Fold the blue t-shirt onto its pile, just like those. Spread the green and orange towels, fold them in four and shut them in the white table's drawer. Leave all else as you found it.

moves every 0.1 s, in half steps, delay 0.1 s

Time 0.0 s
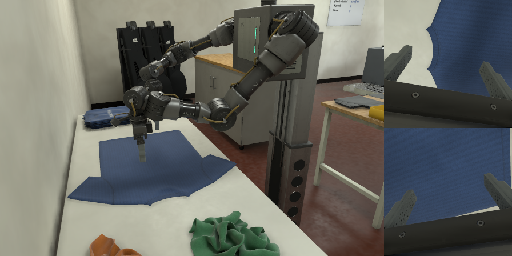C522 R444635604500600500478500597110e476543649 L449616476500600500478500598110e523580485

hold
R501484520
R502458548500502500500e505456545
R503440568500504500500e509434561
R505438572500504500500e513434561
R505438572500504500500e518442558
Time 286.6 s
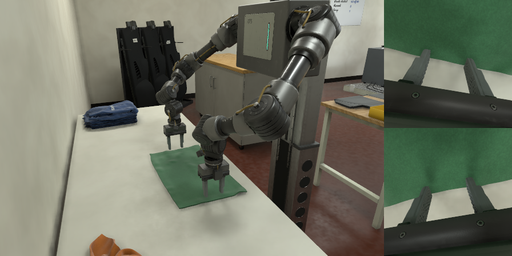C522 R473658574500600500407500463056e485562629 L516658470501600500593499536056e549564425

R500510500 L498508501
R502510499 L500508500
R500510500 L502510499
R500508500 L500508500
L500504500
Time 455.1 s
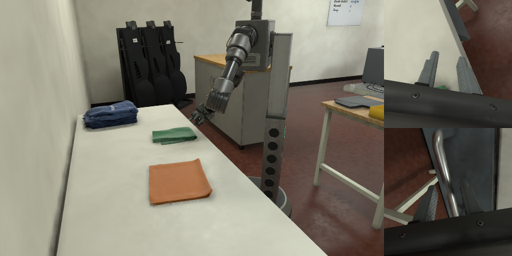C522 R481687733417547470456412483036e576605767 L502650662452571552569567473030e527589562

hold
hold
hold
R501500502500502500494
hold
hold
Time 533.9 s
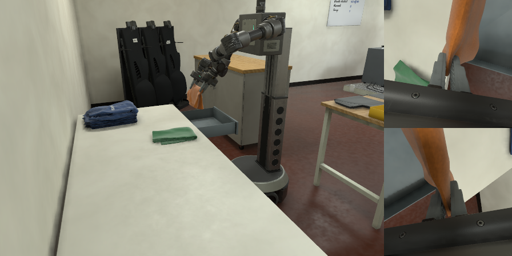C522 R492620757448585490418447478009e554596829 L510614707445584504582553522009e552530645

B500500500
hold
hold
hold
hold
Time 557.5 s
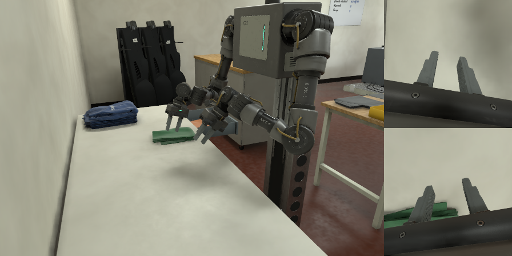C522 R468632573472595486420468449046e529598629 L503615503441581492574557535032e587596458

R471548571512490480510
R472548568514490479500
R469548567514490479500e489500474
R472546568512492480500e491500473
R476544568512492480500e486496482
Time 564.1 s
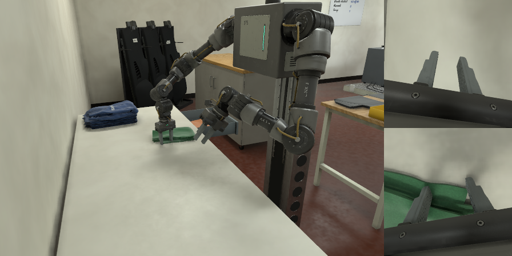C522 R457662603500600501423501436056e483561648 L503615503441581492574557535032e587595458

R499492503498508501500
R498494505498516501495
R501498506500520500496
R502500504500520500500
R501502502500520500507
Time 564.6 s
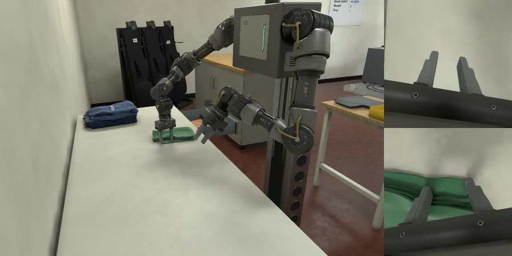C522 R457660604500600500416500445051e484561650 L503615503441581492574557535032e587595458

R498500505500520500497
R498498505500520500500
R500500504500520500500
R501504502500512500500
R501508502
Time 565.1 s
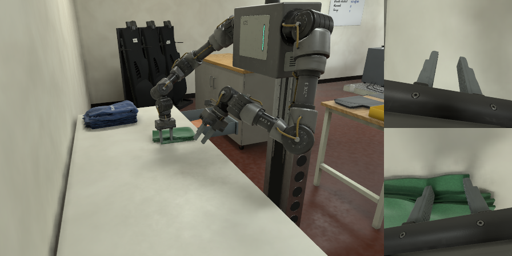C522 R457661605500600500408500461048e485562651 L503615503441581492574557535032e587595458

R500510500
R502510499
R503508501
hold
hold
R501508502500500500492
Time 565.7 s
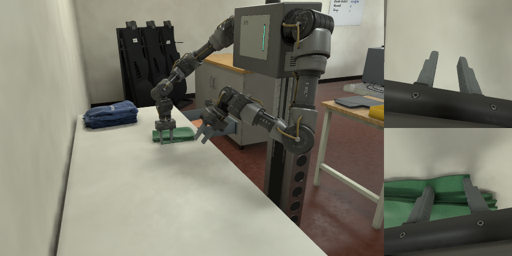C522 R457662605500600500408500461048e485562651 L503615503441581492574557535032e587595458

hold
hold
hold
R500508500500500500496
hold
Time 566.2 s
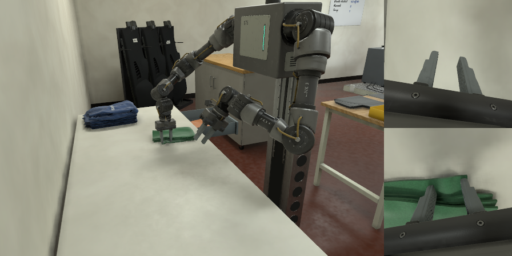C522 R457662605500600500408500461037e485562651 L503615503441581492574557535032e587595458

R500508500500500500493
hold
R501508502500500500495
hold
R501508502500500500494
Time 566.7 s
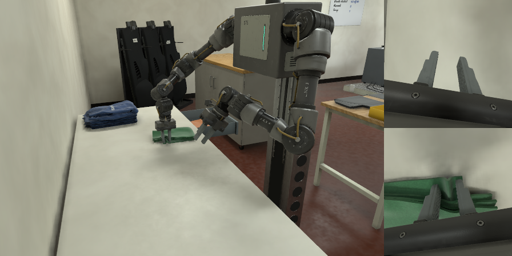C522 R457662605500600500408500462025e485562651 L503615503441581492574557535032e587595458

hold
R501508502500500500494
hold
R500508500500500500495
hold
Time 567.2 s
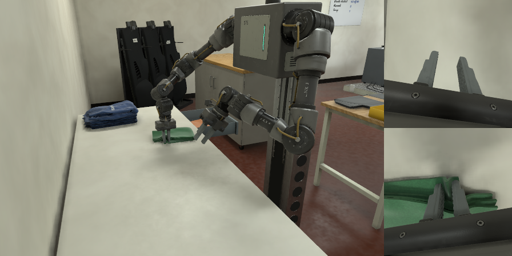C522 R457662605500600500408500462010e485562651 L503615503441581492574557535032e587595458

R501508502500500500496
hold
hold
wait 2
R501508502499500498490
hold
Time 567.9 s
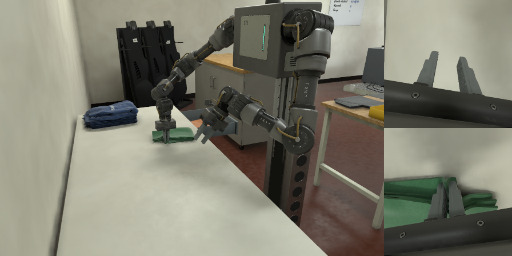C522 R457662605500600500408500462004e485562651 L503615503441581492574557535032e587595458

hold
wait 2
R497486495497494508500
R496464488493488517500
R495450487489486522500
R497444486489486522500
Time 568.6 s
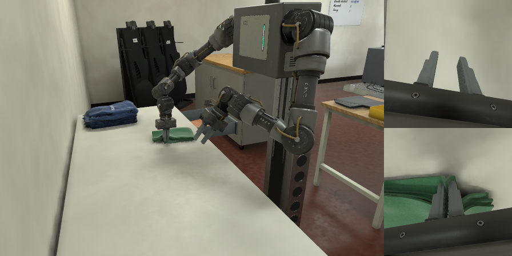C522 R457659604494600497409494458004e486561655 L502615503441581492574557535032e587595458

R497442486489486522500
R496442484489484522500
R490446480487486522500
R482448473484486522500
R478448471481488521500
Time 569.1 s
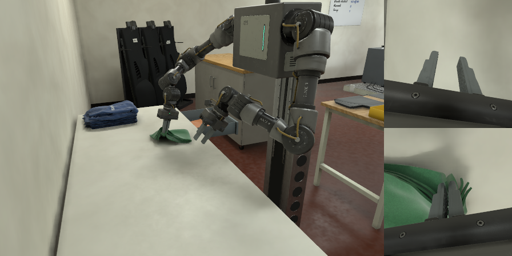C522 R456644600476596485419472449004e490555666 L503615503441581492574557535032e587595458

R478448471481488521500
R480448470482488523500
R479450468482486523500e510482524
R479450468482486523500
R478448471483488520500
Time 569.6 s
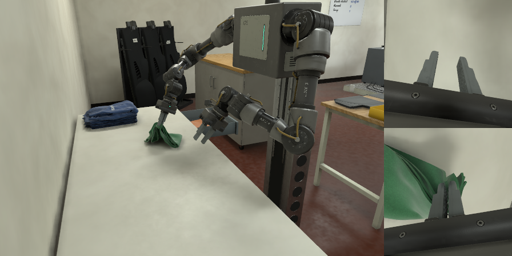C522 R450630592462587467432450446004e493550674 L503615503441581492574557535032e587596458

R481446472483488520500
R480444470482488523500
R482446469482488523500
R483446466481488521500
R483440457484490517500
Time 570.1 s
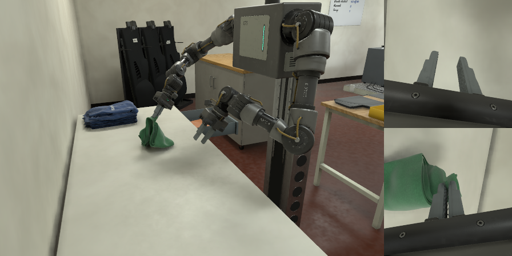C522 R445616584452572451449431449004e496547678 L503615503441581492574557535032e587596459

R485432449487494514500
R485426445488496511500
R485424445486496512500
R485424445486494512500
R481422445486494512500
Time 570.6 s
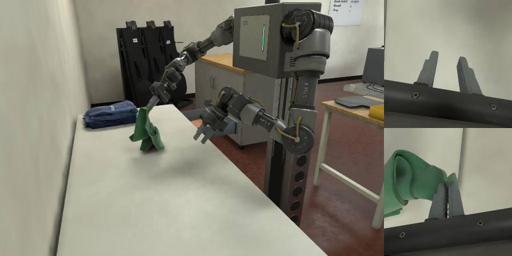C522 R441599571447559439461419456004e493547676 L503615503441581492574557535032e587596459

R482426446488496511500
R483428446488496511500
R482428446488496511500e472494472
R483428448487496509500
R484428450485496510500
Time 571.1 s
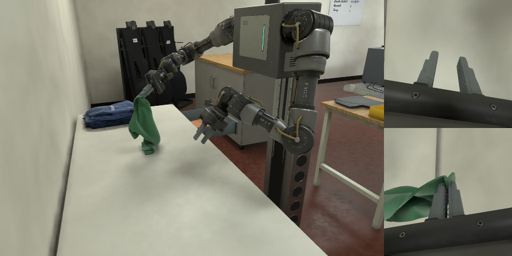C522 R436579557445546431471411464004e487547669 L503615503441581492574557535032e587596459

R484426450486496512500
R484424450488496511500
R484422447488496511500
R486424446488496511500
R489430452488496511500
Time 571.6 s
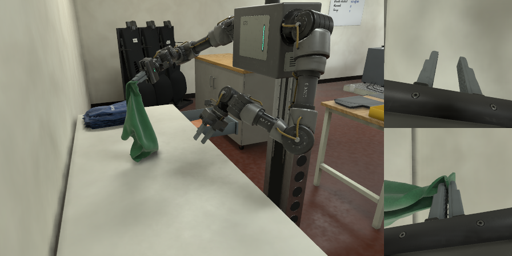C522 R432560544444533424480406474004e480546660 L503615503441581492574557535032e587596459

R493454470
R499482489496498505500
hold
R501500502498500501500
hold
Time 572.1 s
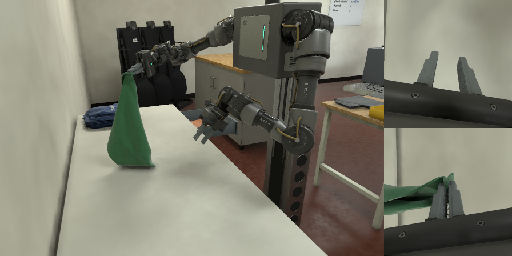C522 R430550537444526421486403479004e477545655 L503615503441581492574557535032e587596459

hold
hold
hold
hold
R501500502500500500500
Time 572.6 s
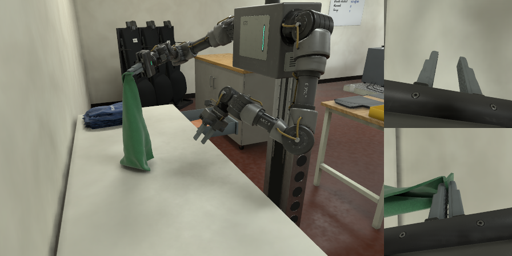C522 R430550537444526421485403479004e477546655 L503615503441581492574557535032e587596459

hold
R500498500
hold
hold
hold
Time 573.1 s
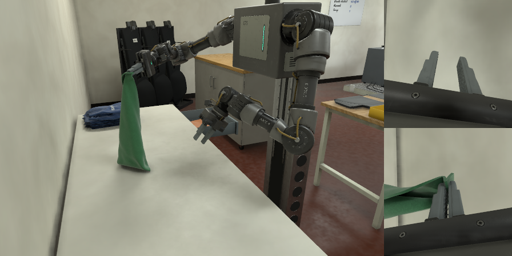C522 R430550537444526421485403479004e477545655 L503615503441581492574557535032e587596459

hold
hold
hold
hold
hold
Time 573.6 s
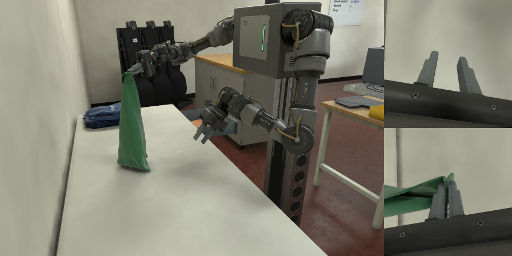C522 R430550537444526421485403479004e477545655 L503615503441581492574557535032e587596459

hold
hold
hold
hold
hold
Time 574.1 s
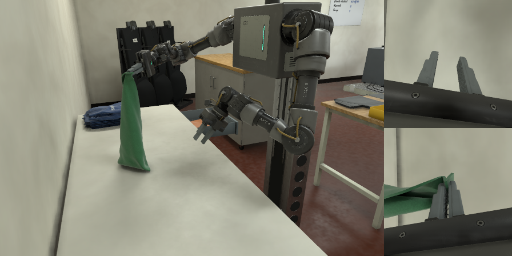C522 R430550537444526421485403479004e477545655 L503615503441581492574557535032e587596459

hold
hold
hold
hold
hold
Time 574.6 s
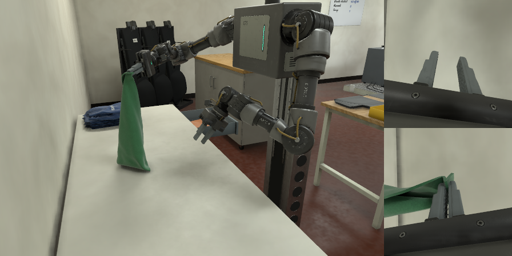C522 R430550537444526421485403479004e477545655 L503615503441581492574557535032e587596459

hold
hold
hold
hold
hold
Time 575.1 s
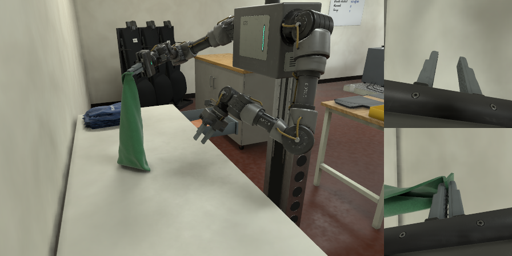C522 R430550537444526421485403479004e477545655 L503615503441581492574557535032e587596459

hold
hold
hold
hold
hold
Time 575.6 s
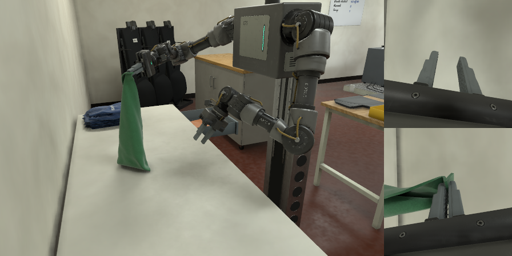C522 R430550537444526421485403479004e477545655 L503615503441581492574557535032e587596459

hold
hold
hold
hold
hold
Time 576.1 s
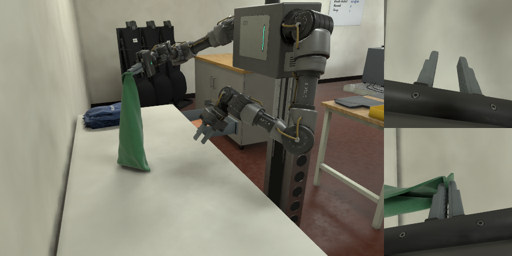C522 R430550537444526421485403479004e477545655 L503615503441581492574557535032e587596459

hold
hold
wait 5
R500478491497504504500
R503456483496506505500
R503442479496508505500
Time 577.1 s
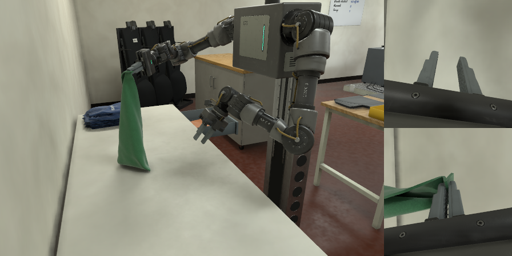C522 R430547536443525422486403480004e476545654 L503615503441581492574557535032e587596459

R503442479494508505500e478476475
R502440481494508505500e479476472
R504442482494508505500
R503440480494508505500
R503442479494508505500
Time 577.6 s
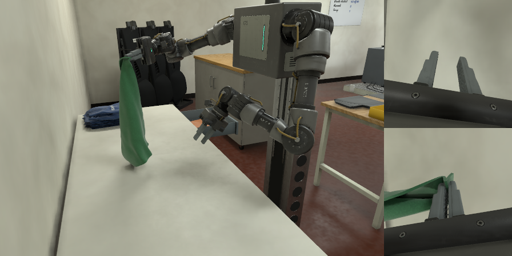C522 R431532531436519425488402485004e471540647 L503615503441581492574557535032e587596458

R503444479495508503500
R503444476495508503500
R505448466496508505500
R508454453496510505500
R511456447496512505500
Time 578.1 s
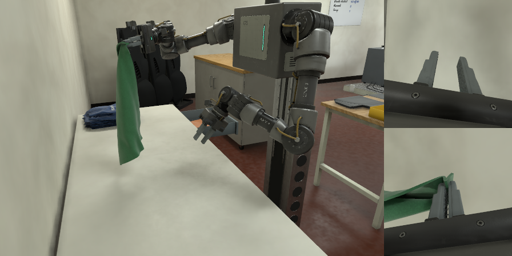C522 R432518523430513429491401491004e465534636 L503615503441581492574557535032e587596458

R512458444496512505500e482470421
R512458444497512504500e484470416
R512460449497510504500
R508474467497506504500
hold
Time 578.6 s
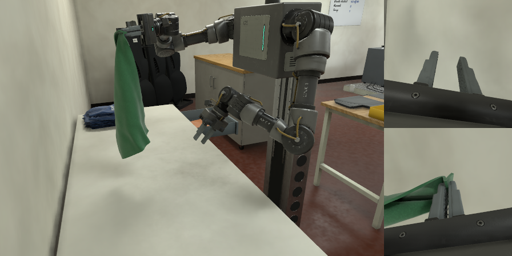C522 R434508509424509436493400494004e461528615 L503615503441581492574557535032e587596458

hold
hold
hold
hold
R504496498
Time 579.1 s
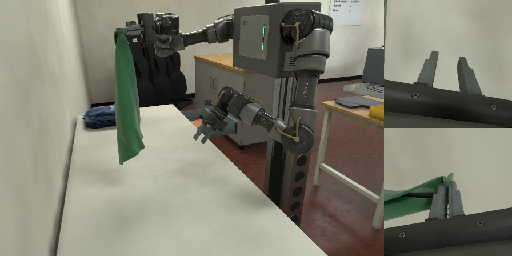C522 R434508509423509436493400494004e461527613 L503615503441581492574557535032e587596458

hold
hold
hold
hold
hold
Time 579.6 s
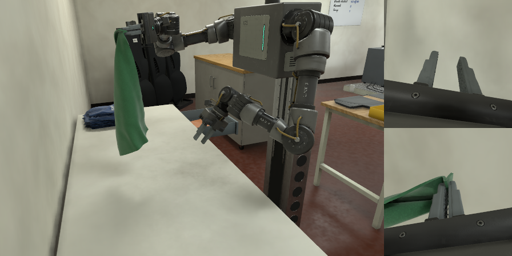C522 R434507509423509436494400494004e461527613 L503615503441581492574557535032e587596458

hold
hold
hold
hold
hold
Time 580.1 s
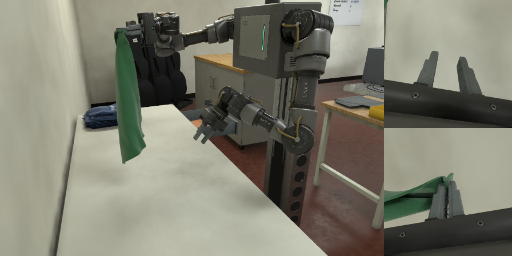C522 R434508509423509436493400494004e461527613 L503615503441581492574557535032e587596458

hold
hold
hold
hold
hold
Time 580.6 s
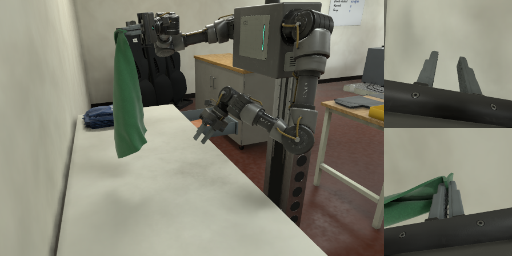C522 R434508509423509436494400494004e461527613 L503615503441581492574557535032e587596458

hold
hold
hold
hold
hold
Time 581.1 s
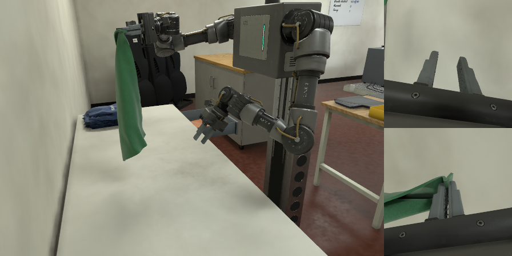C522 R434508509423509436493400494004e461527613 L503615503441581492574557535032e587596458

hold
hold
hold
hold
hold
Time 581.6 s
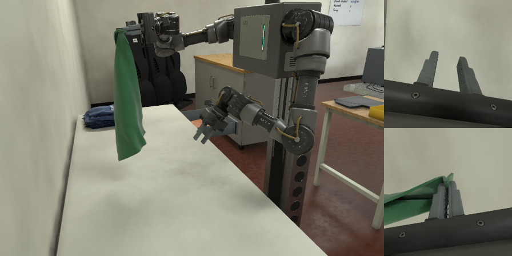C522 R434508509423509436493400494004e461527613 L503615503441581492574557535032e587596458

hold
hold
hold
hold
hold
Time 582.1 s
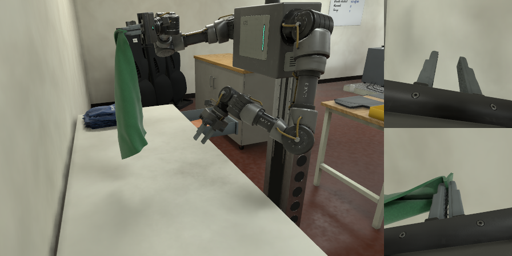C522 R434508509423509436493400494004e461527613 L503615503441581492574557535032e587596458

hold
hold
hold
hold
hold
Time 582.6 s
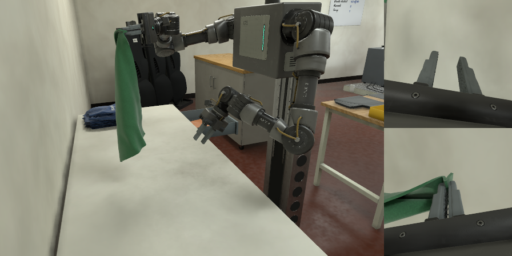C522 R434508509423509436493400494004e461527613 L503615503441581492574557535032e587596458

hold
hold
hold
hold
hold
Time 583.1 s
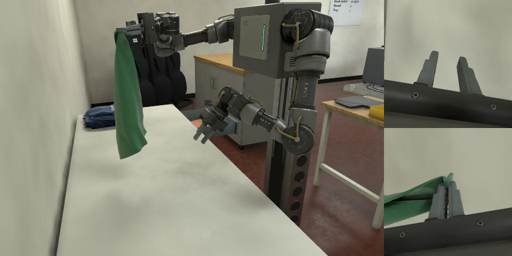C522 R434508509423509436493400494004e461527613 L503615503441581492574557535032e587596458

hold
hold
hold
hold
hold
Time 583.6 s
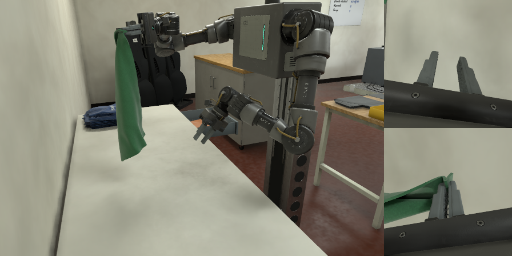C522 R434508509423509436493400494004e461527613 L503615503441581492574557535032e587596458

hold
hold
hold
hold
hold
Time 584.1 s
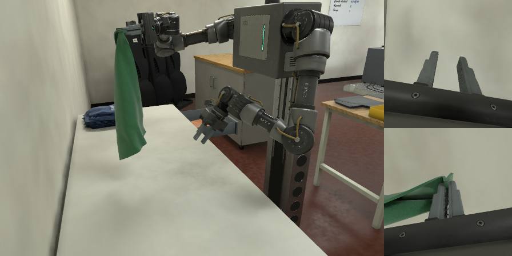C522 R434508509423509436493400494004e461527613 L503615503441581492574557535032e587596458

hold
hold
hold
hold
hold
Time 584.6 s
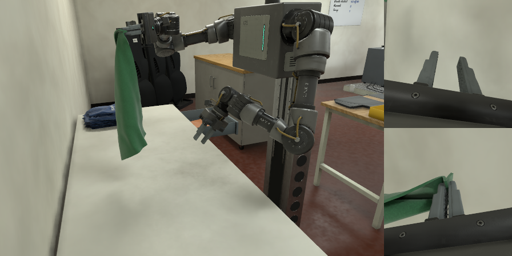C522 R434508509423509436493400494004e461527613 L503615503441581492574557535032e587596458

hold
hold
hold
hold
hold
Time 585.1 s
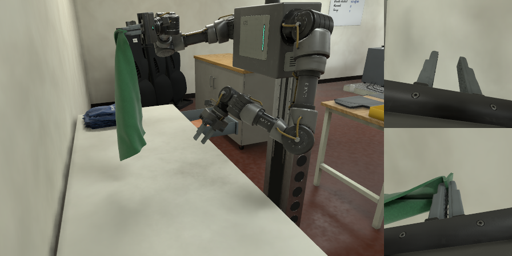C522 R434508509423509436493400494004e461527613 L503615503441581492574557535032e587596458

hold
hold
hold
hold
hold
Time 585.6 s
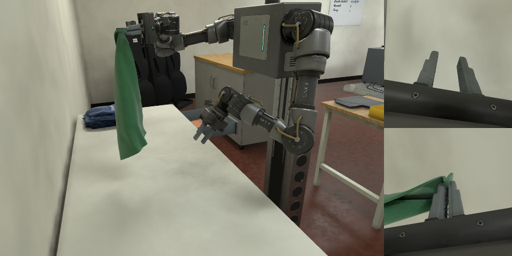C522 R434508509423509436493400494004e461527613 L503615503441581492574557535032e587596458

hold
hold
hold
hold
hold
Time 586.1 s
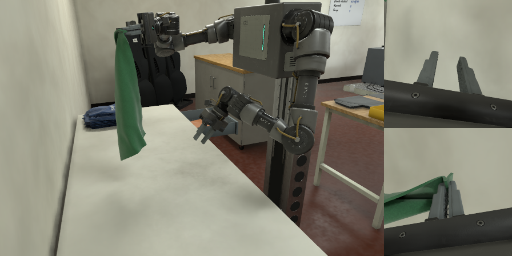C522 R434508509423509436493400494004e461527613 L503615503441581492574557535032e587596458

hold
hold
hold
hold
hold
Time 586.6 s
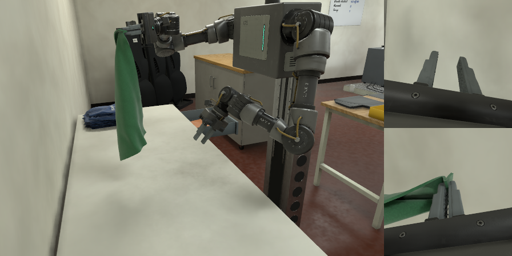C522 R434508509423509436493400494004e461527613 L503615503441581492574557535032e587596458

hold
hold
hold
hold
hold
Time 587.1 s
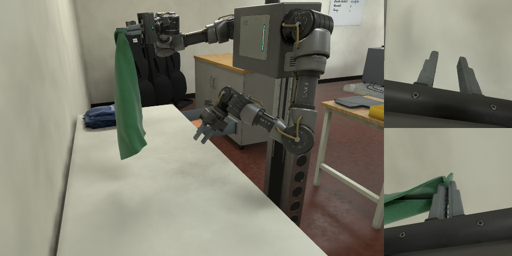C522 R434508509423509436493400494004e461527613 L503615503441581492574557535032e587596458

hold
hold
hold
hold
hold
hold
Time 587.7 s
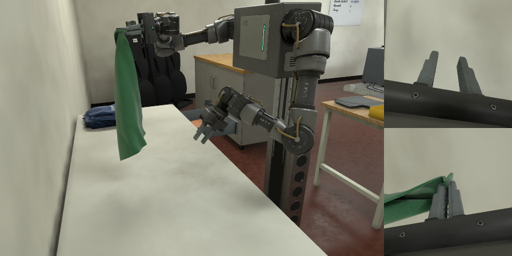C522 R434508509423509436493400494004e461527613 L503615503441581492574557535032e587596458

hold
hold
hold
hold
hold
hold
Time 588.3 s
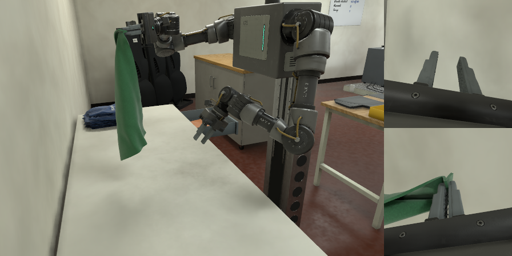C522 R434508509423509436493400494004e461527613 L503615503441581492574557535032e587596458

hold
hold
hold
hold
R497502495500508500500
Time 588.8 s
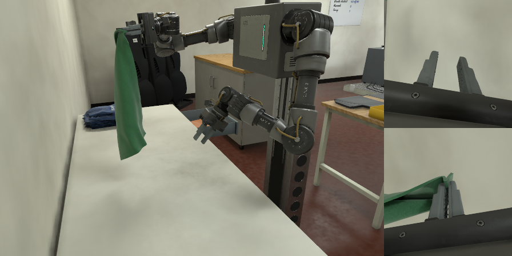C522 R434508509423509436493400494004e461527613 L503615503441581492574557535032e587596458

R495506489500516500500
R492508484500518500500
R491506482498518501500
R492506484498518501500
R494504488500518500500
